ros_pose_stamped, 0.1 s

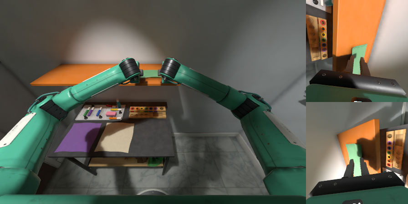R 726 -71 454, 82 0 -57, -57 0 -82, 19. L 728 100 454, 82 1 -57, 57 0 82, 19. Base. Head 0 43. Camera 140 0 770, 73 0 -68, 0 -100 0
right_pose: {position: {x: 0.7257, y: -0.0706, z: 0.4537}, orientation: {x: -0.626, y: 0.628, z: -0.326, w: 0.326}}
right_gripper: {position: 0.0192}
left_pose: {position: {x: 0.7277, y: 0.0999, z: 0.4540}, orientation: {x: 0.626, y: 0.626, z: 0.330, w: 0.326}}
left_gripper: {position: 0.0190}
base: {forward: 0.0000, left: 0.0000, turn_left: 0.000}
head: {pan: 0.002, tilt: 0.749}

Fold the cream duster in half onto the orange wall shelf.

right_pose: {position: {x: 0.7129, y: -0.0706, z: 0.4617}, orientation: {x: -0.626, y: 0.628, z: -0.326, w: 0.326}}
left_pose: {position: {x: 0.7143, y: 0.0995, z: 0.4617}, orientation: {x: 0.628, y: 0.627, z: 0.328, w: 0.324}}
base: {forward: 0.0000, left: 0.0003, turn_left: 0.001}
head: {pan: 0.005, tilt: 0.749}
